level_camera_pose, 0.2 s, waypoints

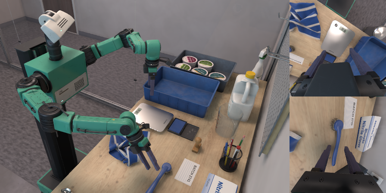R 53 827 611, 47 82 -33, 67 -57 -48, 45. L 49 698 1003, 0 100 0, -10 0 99, 80. Camera 1807, 2 60 80, 100 -3 0
R513707403547582467567443452045 L512674501500600500490500599080

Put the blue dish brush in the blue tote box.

R517715399546582466567443453034
